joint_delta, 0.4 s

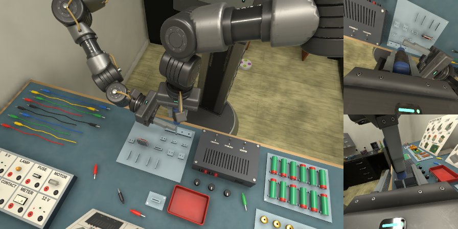R joints 72 26 -116 89 18 32 -112, 495 43 170, -11 99 -9, 99 11 0, 56. L joints 107 6 -113 100 -65 13 22, 494 47 198, 0 -3 -100, 32 -95 3, 29. Torso joints 781. Base. Camera 777 200 719, -45 -28 -85, -50 86 -2

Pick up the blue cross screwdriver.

R512549494513495535498519 L500500500500500500500471 B500500500
